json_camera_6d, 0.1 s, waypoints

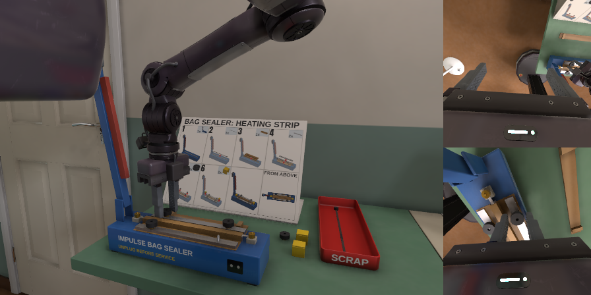R -126 140 637, 1 98 19, 62 -15 77, 32. L -388 -206 779, 0 98 18, 94 6 -33, 110. Base. Camera 341, 0 -98 -18
{"right": {"position": [-0.126, 0.140, 0.637], "rotation": [-0.781, -0.116, 0.613, 0.624, -0.154, 0.766], "gripper": 0.032}, "left": {"position": [-0.388, -0.206, 0.779], "rotation": [0.339, -0.172, 0.925, 0.941, 0.061, -0.333], "gripper": 0.110}, "base": [0.000, 0.000, 0.000]}

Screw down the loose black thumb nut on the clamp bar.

{"right": {"position": [-0.126, 0.139, 0.637], "rotation": [-0.990, 0.026, -0.140, -0.143, -0.188, 0.972], "gripper": 0.032}, "left": {"position": [-0.388, -0.207, 0.779], "rotation": [0.339, -0.173, 0.925, 0.941, 0.061, -0.333], "gripper": 0.110}, "base": [0.000, 0.000, 0.000]}
